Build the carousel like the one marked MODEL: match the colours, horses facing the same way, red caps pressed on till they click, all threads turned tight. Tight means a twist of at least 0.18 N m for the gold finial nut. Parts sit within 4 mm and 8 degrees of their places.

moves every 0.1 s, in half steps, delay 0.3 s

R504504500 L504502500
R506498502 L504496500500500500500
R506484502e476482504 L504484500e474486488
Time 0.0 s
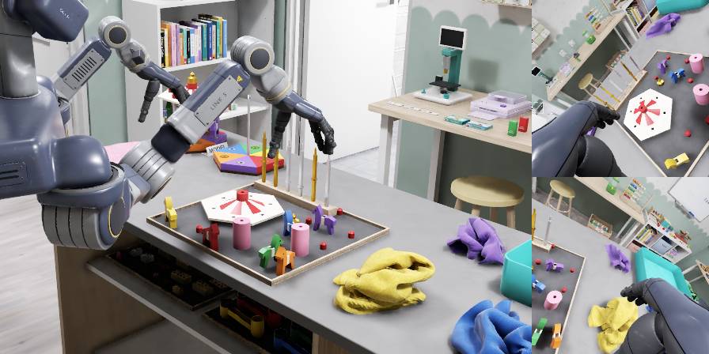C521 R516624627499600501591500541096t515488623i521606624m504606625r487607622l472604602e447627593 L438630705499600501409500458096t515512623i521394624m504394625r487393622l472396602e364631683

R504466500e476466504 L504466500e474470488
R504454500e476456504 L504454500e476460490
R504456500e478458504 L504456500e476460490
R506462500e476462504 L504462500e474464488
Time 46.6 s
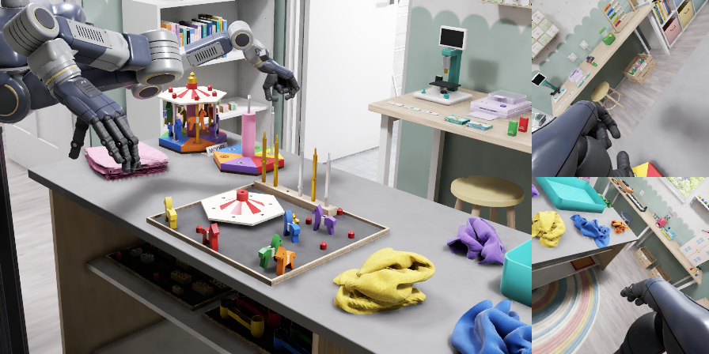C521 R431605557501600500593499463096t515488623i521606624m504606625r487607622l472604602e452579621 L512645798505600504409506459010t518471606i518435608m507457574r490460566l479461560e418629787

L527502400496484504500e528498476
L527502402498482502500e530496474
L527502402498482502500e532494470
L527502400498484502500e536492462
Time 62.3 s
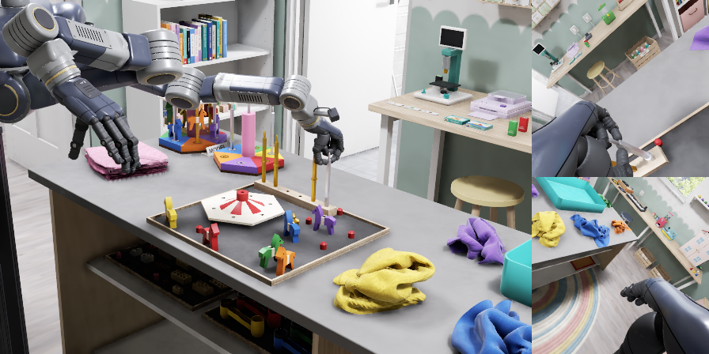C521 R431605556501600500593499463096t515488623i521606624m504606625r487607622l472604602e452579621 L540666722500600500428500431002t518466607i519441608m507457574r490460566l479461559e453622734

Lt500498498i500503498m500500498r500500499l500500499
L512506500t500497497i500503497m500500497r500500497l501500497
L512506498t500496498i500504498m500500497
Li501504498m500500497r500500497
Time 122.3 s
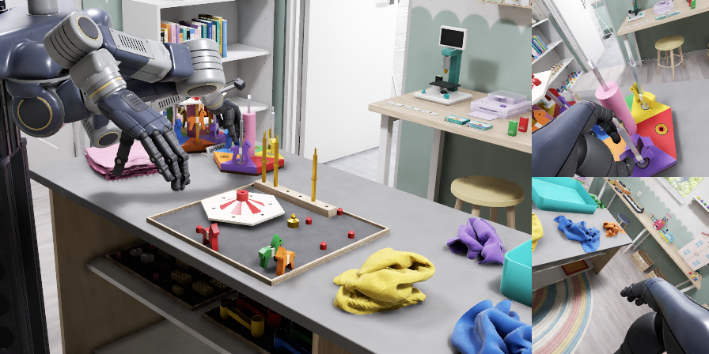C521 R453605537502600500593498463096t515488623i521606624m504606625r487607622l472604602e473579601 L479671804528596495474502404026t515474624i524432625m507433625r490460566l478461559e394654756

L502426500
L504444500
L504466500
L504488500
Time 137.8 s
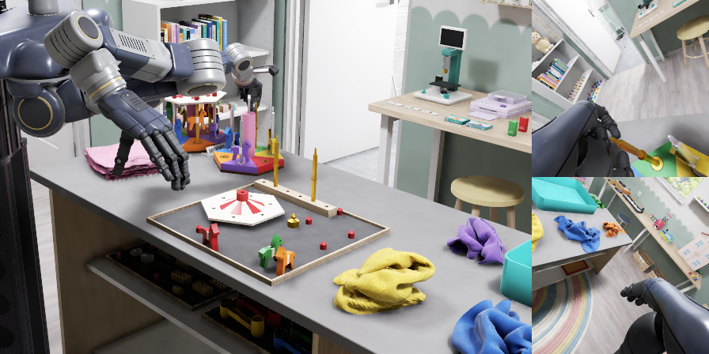C521 R453605537502600500593498463096t515488623i521606624m504606625r487607622l472604602e473579601 L491662839502600508475509404010t518471606i518436608m506456573r490458564l478460557e420633772

L517442434498514500500r500501501e466494512
L521474412498516502500r500501501e464516502
L523496402496518502500l501500501e468526496
L525506398496520502500e472530492
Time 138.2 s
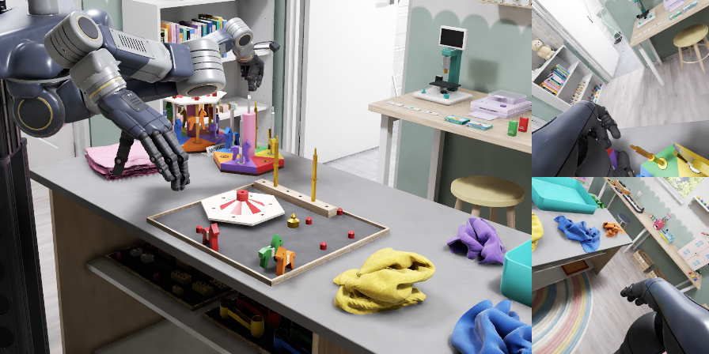C521 R453605537502600500593498463096t515488623i521606624m504606625r487607622l472604602e473579601 L492643832502600508471508405010t518471606i518436608m506456574r490459565l478460559e421627775

L523510398496520502500e476530490
L523512398496518502500e480528490
L523512398496518502500e484524492
L525510398496520502500e490520492
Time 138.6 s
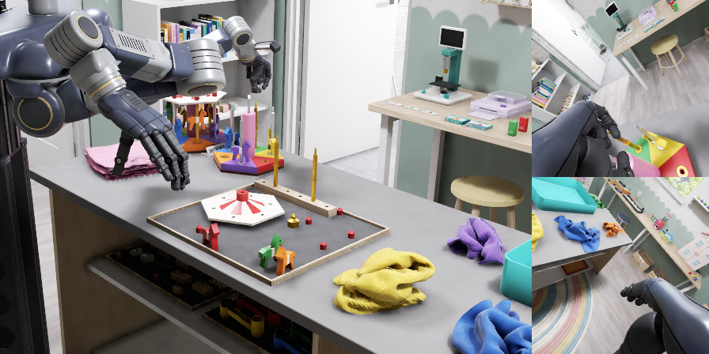C521 R453605537502600500593498463096t515488623i521606624m504606625r487607622l472604602e473579601 L496642810502600506457507410010t518471606i518436608m506456574r490460566l479461560e420630773

L525510400496520502500e494518490
L525510400496518502500e498516490
L523510400496518504500e502514490
L523512400496520504500e506514488
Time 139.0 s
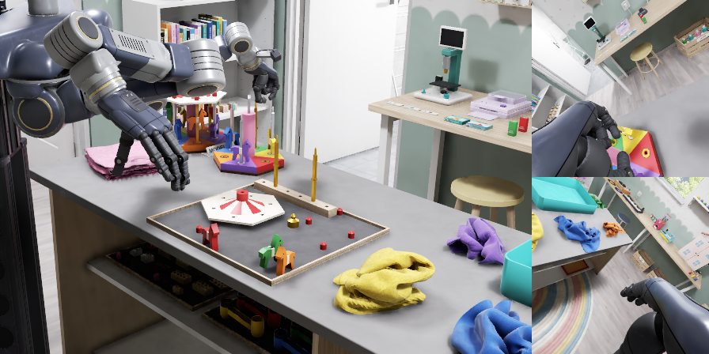C521 R453605537502600500593498463096t515488623i521606624m504606625r487607622l472604602e473579601 L501643787502600504444505417010t518471606i518436608m506456574r490460566l479461560e423635770

L523522410496518502500e500518488
L519536426496514502500
L513546452498508502500
L508546480
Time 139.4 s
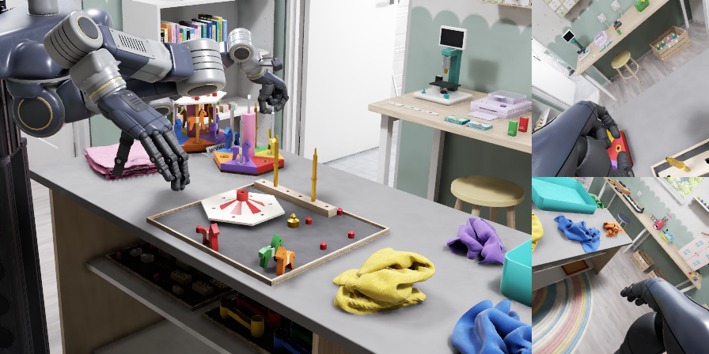C521 R453605537502600500593498463096t515488623i521606624m504606625r487607622l472604602e473579601 L505646765501600502433502426010t518471606i518436608m506456574r490460566l479461560e428637767

L506530494498502500500
hold
L504504500500500500500
hold
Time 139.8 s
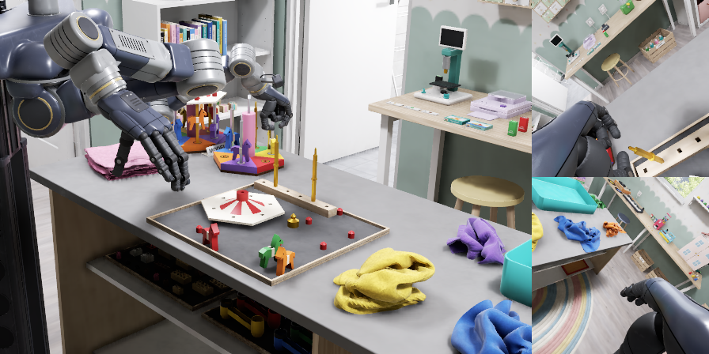C521 R453605537502600500593498463096t515488623i521606624m504606625r487607622l472604602e473579601 L507654756500600501429500430010t518471606i518436608m506456574r490460566l479461560e429642763

L506504500
L506514502
L506528500
L506540500
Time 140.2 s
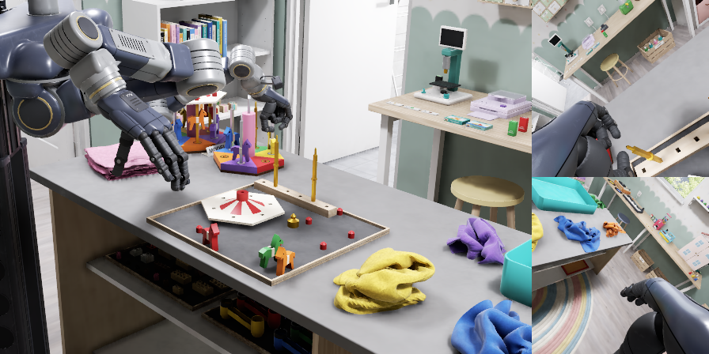C521 R453605537502600500593498463096t515488623i521606624m504606625r487607622l472604602e473579601 L507655756500600500429500430010t518471606i518436608m506456574r490460566l479461560e429643762

L506544500t500497500i500503500e456522498
L504538500500502500500t500495500i501505500
L504528500
L504518500i501505500
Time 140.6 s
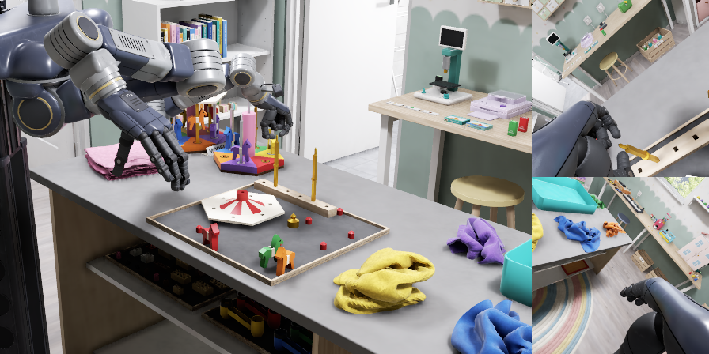C521 R453605537502600500593498463096t515488623i521606624m504606625r487607622l472604602e473579601 L507661756500600500429500430010t518471606i518436608m506456574r490460566l479461560e427645761

Lt500498500i500505500
Li500505500
Lt500498500i500505500
Lt500501500i500501500
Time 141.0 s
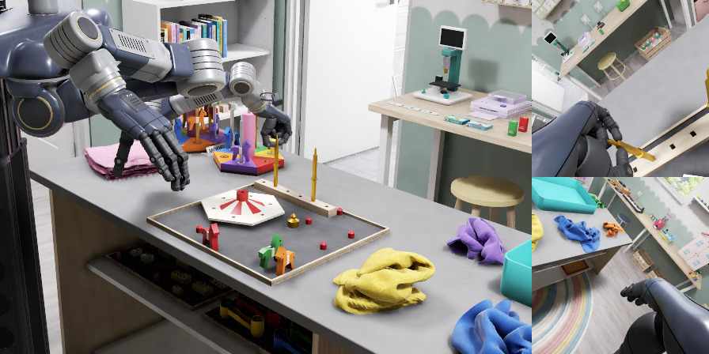C521 R453605537502600500593498463096t515488623i521606624m504606625r487607622l472604602e473579601 L507666756500600500428500431002t518466606i519441608m506456574r490460566l479461560e424647760

Lt500499499i500502499m500500499r500500499l500500499
L504500500t500497498i500503498m500500497r500500497l500500497
L504482500i501503498
L504456502t501496498i501504498m500500497r500500497
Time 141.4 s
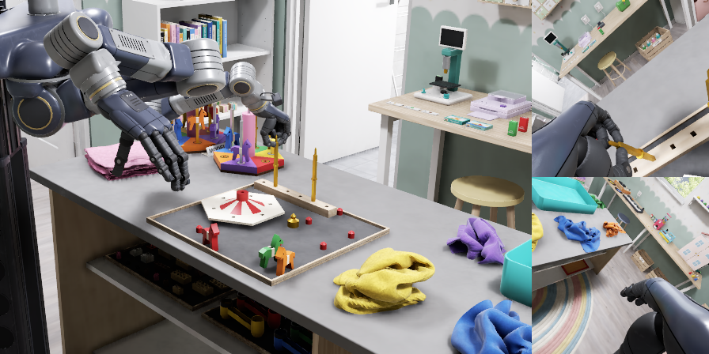C521 R453605537502600500593498463096t515488623i521606624m504606625r487607622l472604602e473579601 L507666756500600500428500431000t518466607i519445608m506456574r490460566l479461560e424647760

L504432508m500500497r500500497l501499498
L504414516500500500500t500496499m500500497l501499498e506460532
L500412538500500498500m500500497r500500497l501499498e496454538
L495418560502500498500m500500497l500500498e482456540
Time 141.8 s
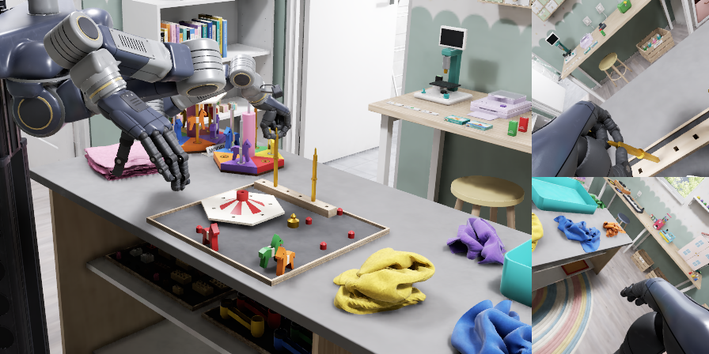C521 R453605537502600500593498463096t515488623i521606624m504606625r487607622l472604602e473579601 L507659757500600500428500430000t518465606i519445608m507456571r490460563l479461557e426645761

L493424574502500498500e474458538
L495428580502500498500m500500497r500499498l500499498e470458536
L495430580502500498500e470456534
L495430578504500498500e468456532
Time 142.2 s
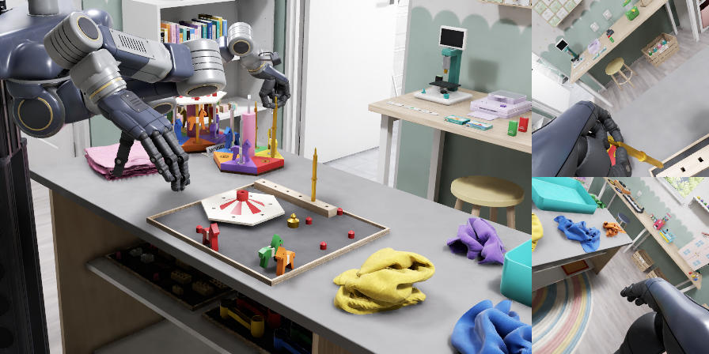C521 R453605537502600500593498463096t515488623i521606624m504606625r487607622l472604602e473579601 L506639767501600502428502430000t517464606i519445608m507456567r490460560l479460554e430635767

L493428580504498496500e468454530
L493428580m500499500r500498499e470454528
L493438580502500496500e466458526
L495450578504500496500
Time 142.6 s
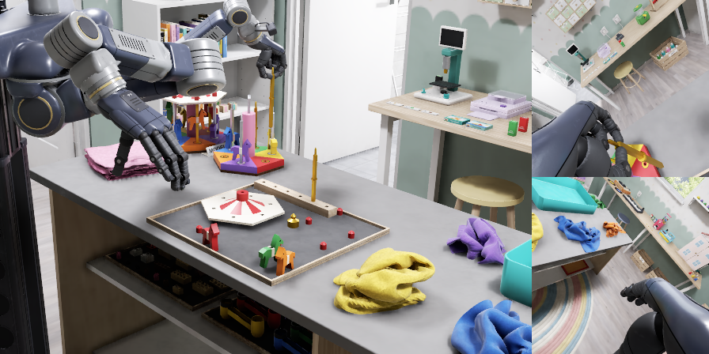C521 R453605537502600500593498463096t515488623i521606624m504606625r487607622l472604602e473579601 L504623785503600504428505430000t517464606i519445608m507456565r490459558l479459553e428624773

L497470568
L497492554502500498500
L500502532
hold
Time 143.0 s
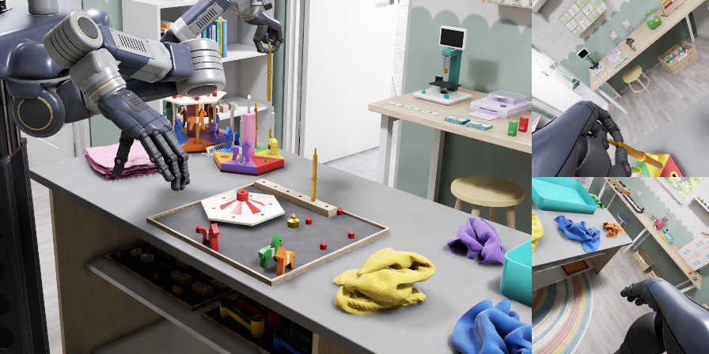C521 R453605537502600500593498463096t515488623i521606624m504606625r487607622l472604602e473579601 L501609803505600506429508430000t517464606i519445608m507455565r490457557l479459552e427614777

hold
hold
hold
hold
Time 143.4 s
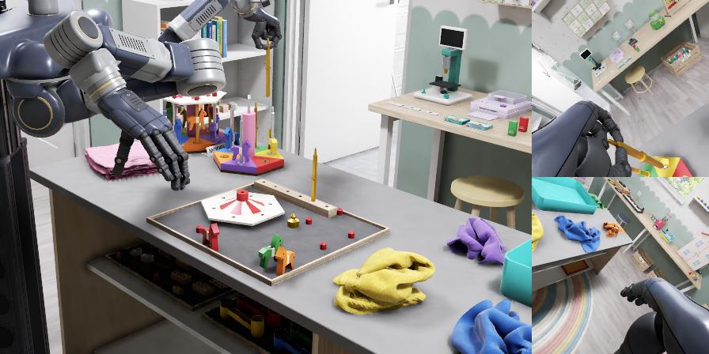C521 R453605537502600500593498463096t515488623i521606624m504606625r487607622l472604602e473579601 L500609809506600506429509430000t517464606i519445608m507455565r490457557l479459552e426613778

L506502498
hold
hold
hold
L504522500500498500500
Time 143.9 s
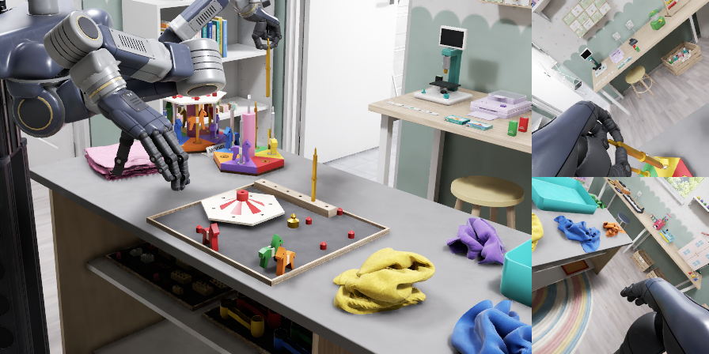C521 R453605537502600500593498463096t515488623i521606624m504606625r487607622l472604602e473579601 L501609808506600506429509430000t517464606i519445608m507455565r490457557l479459552e426613778

L504546500502498502500
L502566500502498502500
L502580500500498502500e450552497
L502592500500498502500e448556493
L504596500e450564485
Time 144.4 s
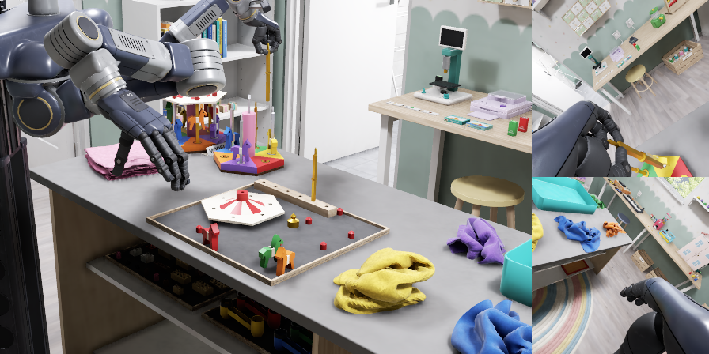C521 R453605537502600500593498463096t515488623i521606624m504606625r487607622l472604602e473579601 L501614808505600507429509430000t517464606i519445608m507455565r490457557l479459552e425616777

L504598498e450564481
L504598500
L504590500
L504576500
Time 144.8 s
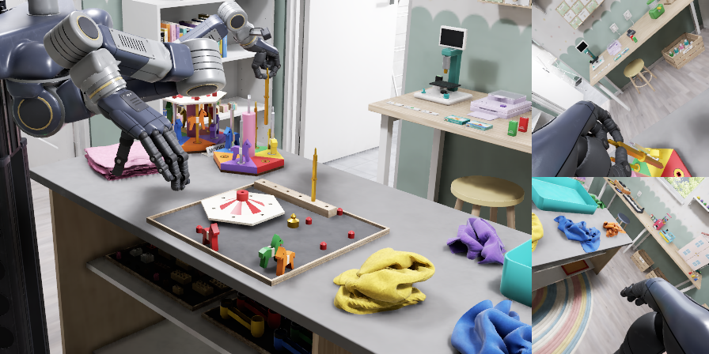C521 R453605537502600500593498463096t515488623i521606624m504606625r487607622l472604602e473579601 L500633808504600508430509429000t517464606i519445608m507455565r490457557l479459552e420628774

L504560500t502497499
L504544500
L504524500
hold
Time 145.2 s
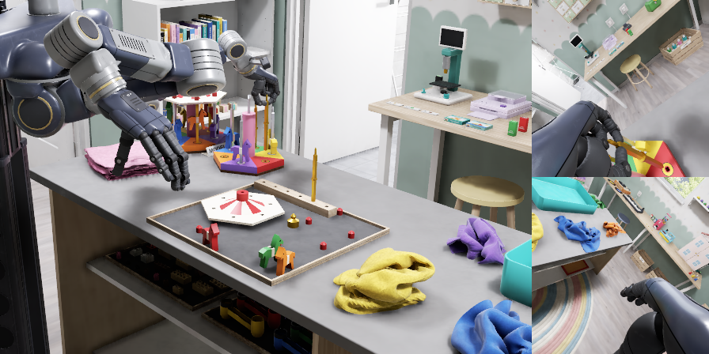C521 R453605537502600500593498463096t515488623i521606624m504606625r487607622l472604602e473579601 L500653808504600508430509429000t517464606i519445608m507455565r490457557l479459552e416639769

hold
L500502496
L496502494
Le466506502
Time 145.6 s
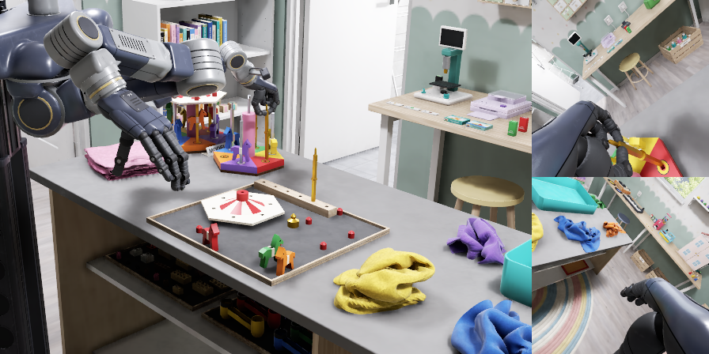C521 R453605537502600500593498463096t515488623i521606624m504606625r487607622l472604602e473579601 L500658808504600508430509429000t519464606i519445608m507455565r490457557l479459552e415642767

hold
L504502500
hold
hold
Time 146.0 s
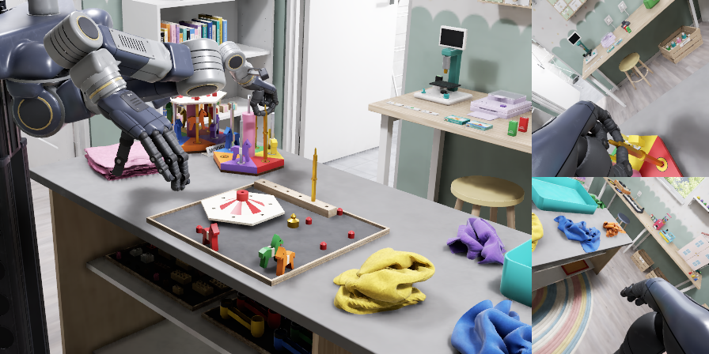C521 R453605537502600500593498463096t515488623i521606624m504606625r487607622l472604602e473579601 L499658807504600508430509429000t519464606i519445608m507455565r490457557l479459552e414643767

hold
hold
L502504502
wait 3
L506504498
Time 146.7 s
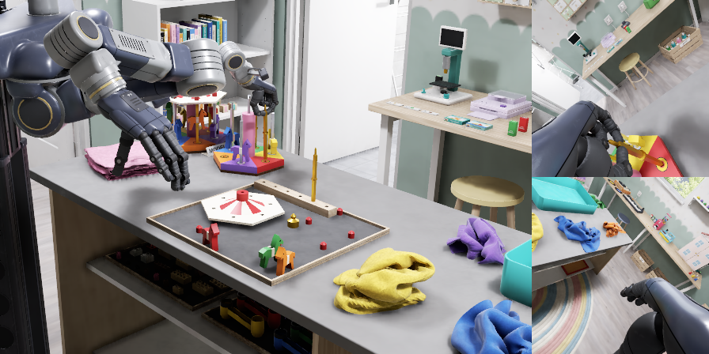C521 R453605537502600500593498463096t515488623i521606624m504606625r487607622l472604602e473579601 L499658808504600508430509429000t519464606i519445608m507455565r490457557l479459552e414642767

L506506498
L506514498
L504520500
L504522500
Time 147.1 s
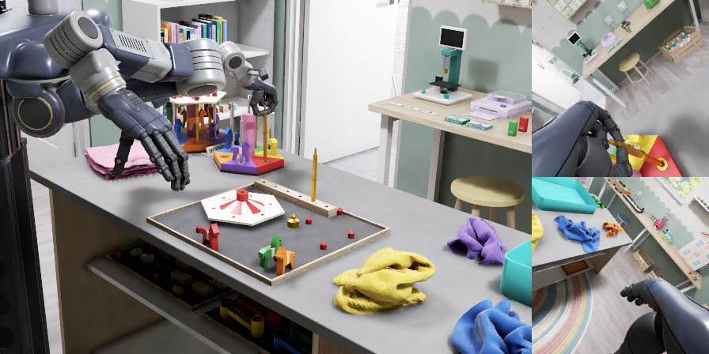C521 R453605537502600500593498463096t515488623i521606624m504606625r487607622l472604602e473579601 L499659808504600508430509429000t519464606i519445608m507455565r490457557l479459552e414642767

L504522500
L504520500
L504518502
L504514500
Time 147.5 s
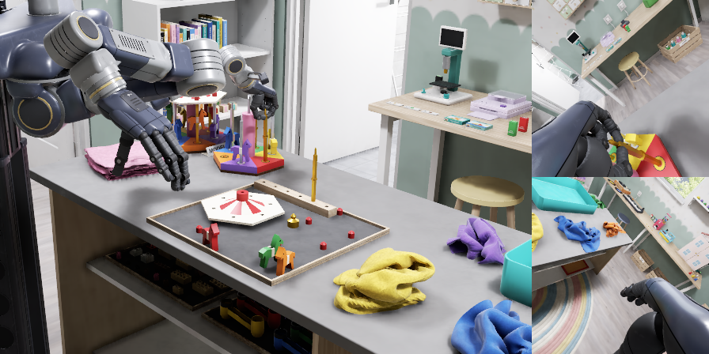C521 R453605537502600500593498463096t515488623i521606624m504606625r487607622l472604602e473579601 L500662807504600508430509429000t519464606i519445608m507455565r490457557l479459552e414644766

hold
hold
hold
L502504500t499499500i500502499
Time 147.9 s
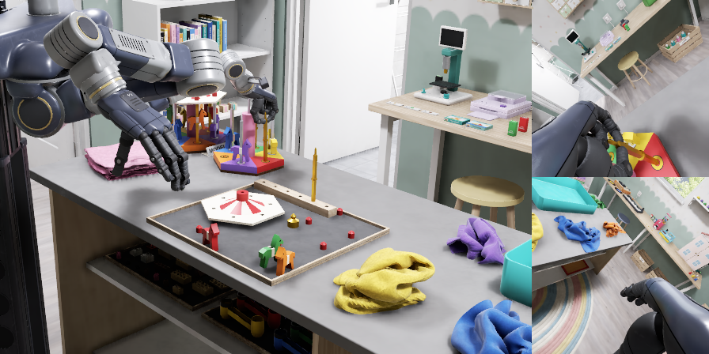C521 R453605537502600500593498463096t515488623i521606624m504606625r487607622l472604602e473579601 L500665807505600508430509429000t519464606i519445608m507455565r490457557l479459552e413645765

Lt500501500i500501500
L504502500t500502500i500499500
Lt501503500i500497500
Lt501504500i500496499
Lt500503500i500496500
Lt500501500
Lt499500500i499497500m500501503r500501502l500501502
Lm500501506r500502504l500500503
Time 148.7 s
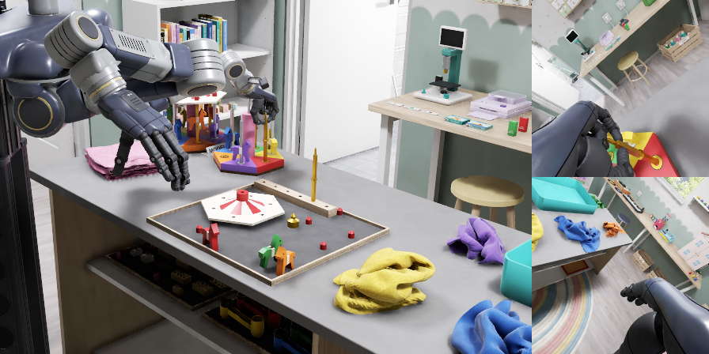C521 R453605537502600500593498463096t515488623i521606624m504606625r487607622l472604602e473579601 L500665807504600508430508429003t519467606i519442608m507455565r490457557l479459552e413645765

Lm500500506r500503504l500500503
L504500500t499502500i499497500m500500506r500503504l500500503
L504482500r500501503
L504458498i500498500m500500503
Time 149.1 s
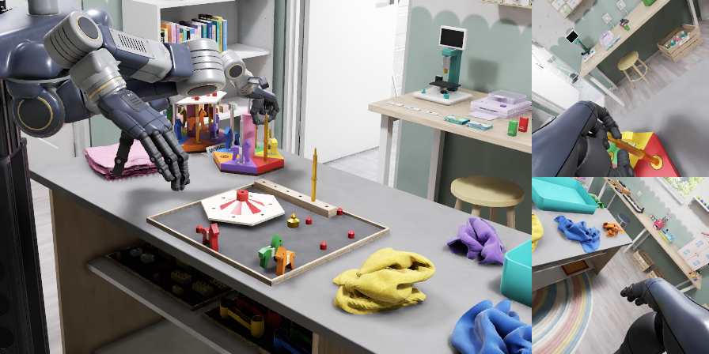C521 R453605537502600500593498463096t515488623i521606624m504606625r487607622l472604602e473579601 L500665807504600508430509429006t519468606i518438608m507456567r490459559l478459554e413645765

L506434494r500500502l500500502e486474522
L510420484r500500502e494464528
L523438454498500502500r500499502l501502502e504474516
L537466422e512490502
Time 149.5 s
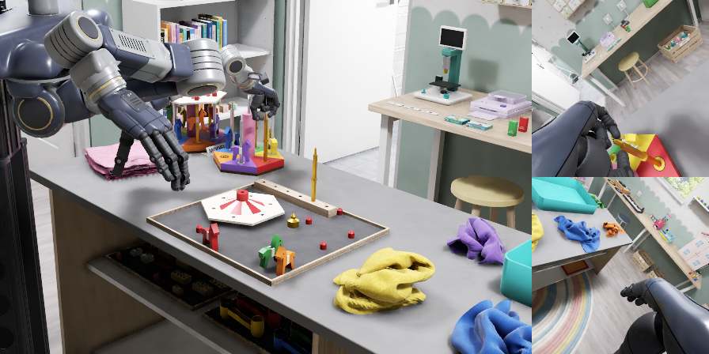C521 R453605537502600500593498463096t515488623i521606624m504606625r487607622l472604602e473579601 L500660807505600508430509429009t518470606i518435608m507456573r490461563l478459557e414643766

L545488406498500502500e516500496
L547500403496502502500e520504492
L547502403496502502500e524504490
L545502402496500502500e528500488
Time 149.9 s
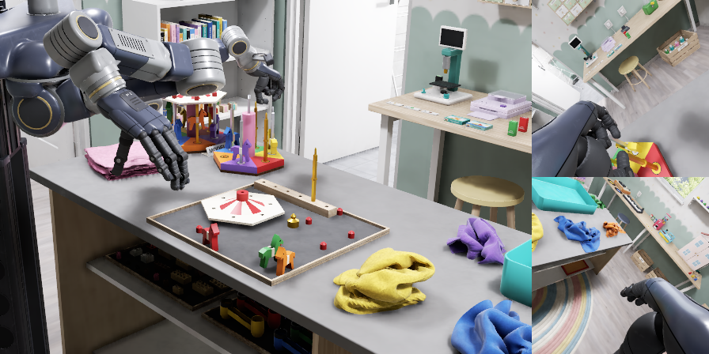C521 R453605537502600500593498463096t515488623i521606624m504606625r487607622l472604602e473579601 L504646797504600507430508429009t518470606i518435608m507456574r491460566l479461559e420637769

L545502402496500502500e532498486
L545502402e534496482
L545504402498502502500e538496478
L547504403496502504500e540492478
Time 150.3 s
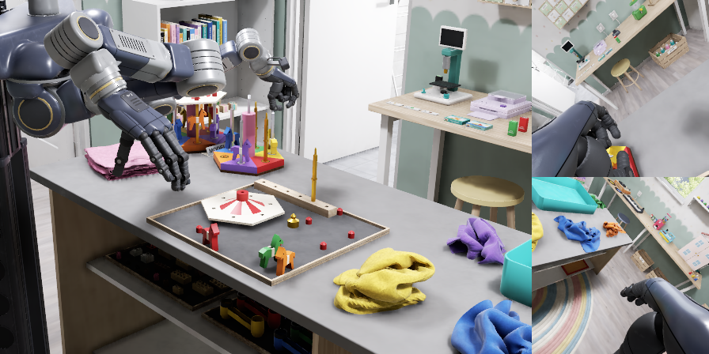C521 R453605537502600500593498463096t515488623i521606624m504606625r487607622l472604602e473579601 L513645775503600505430505429009t518470606i518435608m507456574r491460566l479461559e431636766

L547502403e542490474
L547504403496500502500e540492470
L543518410e532498470
L537532424
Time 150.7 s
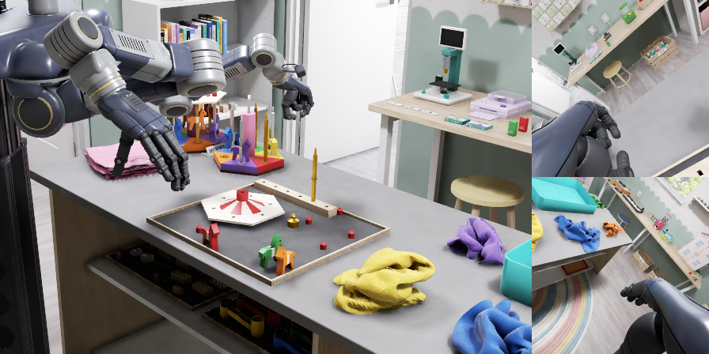C521 R453605537502600500593498463096t515488623i521606624m504606625r487607622l472604602e473579601 L522646753501600503429503430009t518470606i518435608m507456574r491460566l479461559e444634759

L525542452498502500500
L514546478
L508532494
hold
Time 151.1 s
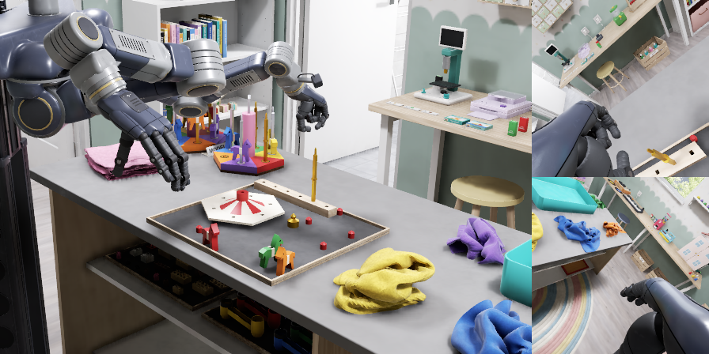C521 R453605537502600500593498463096t515488623i521606624m504606625r487607622l472604602e473579601 L531649733500600501429501430009t518470606i518435608m507456574r491460566l479461559e455632750

hold
hold
L506516498
L506532498498500502500
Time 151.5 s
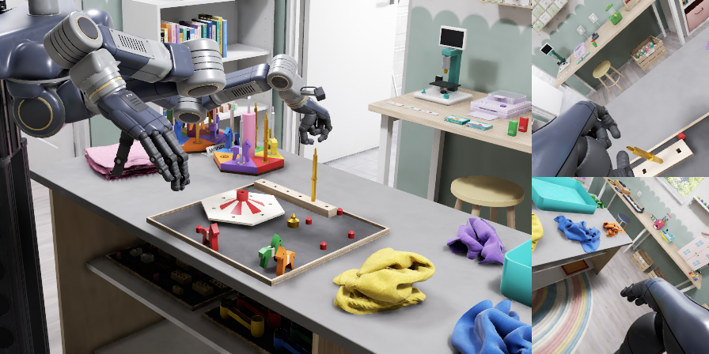C521 R453605537502600500593498463096t515488623i521606624m504606625r487607622l472604602e473579601 L532655731500600501428501430009t518470606i518435608m507456574r491460566l479461559e454635748

L506542498
L508544498t500496500i500504500
L506536500t500495500i501505500
L506528500e474514516
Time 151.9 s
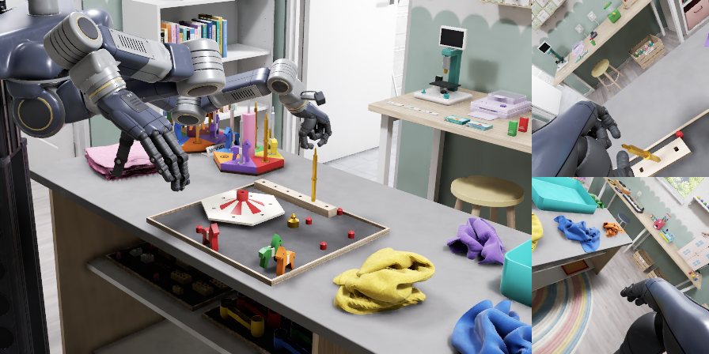C521 R453605537502600500593498463096t515488623i521606624m504606625r487607622l472604602e473579601 L532659730500600500428499430009t518470606i518435608m507456574r491460566l479461559e454637747

L506516500i501505500
Li500505500
Lt500499500i500505500
Lt500498500i500505500
